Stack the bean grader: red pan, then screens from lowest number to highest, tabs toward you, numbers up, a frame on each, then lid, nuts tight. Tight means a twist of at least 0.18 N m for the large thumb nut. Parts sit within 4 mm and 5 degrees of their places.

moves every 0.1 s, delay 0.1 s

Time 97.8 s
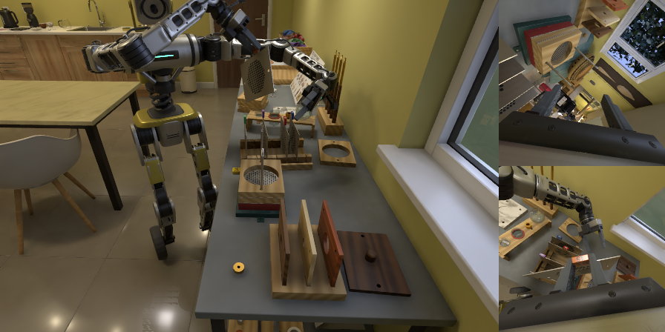C533 R505544508572569501549451428026e415538468 L543593485437530429516415450075e533558578

R494487481486487500500
R493493478486487499500
R492500477486487499500
R492505477486487500500
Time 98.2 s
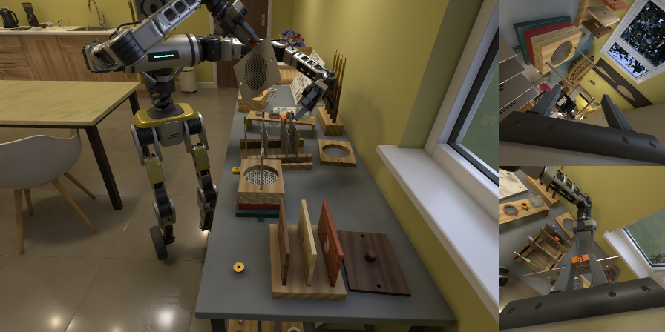C533 R502539500572569501561438451026e410535465 L543593485437530429516415450075e533558578

R492509477486487501500
R492511477486487500500
R493512479486487500500
R493512479486487500500
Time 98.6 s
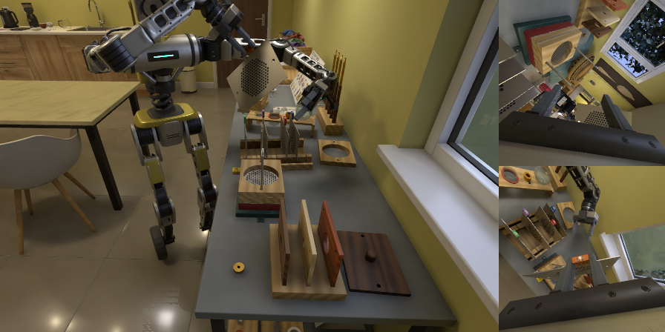C533 R499543490572570500568430478026e405538459 L543593485437530429516415450075e533558578

R493512479486487500500
R493512479486487500500
R492512479486487500500
R492512479486487500500
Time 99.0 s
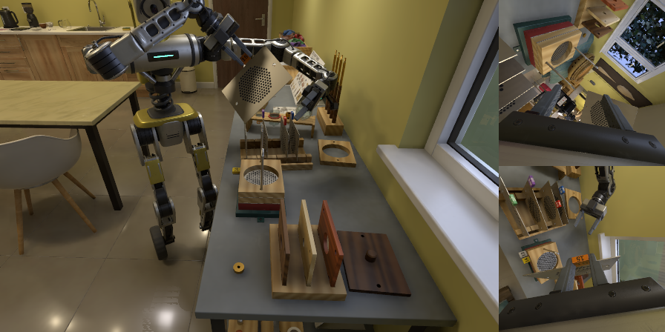C533 R496548481571570500570429507026e399542455 L543593485437530429516415450075e533558578

R492512479486487500500
R493513479486487501500
R493514480486487501500
R493515481485487500500
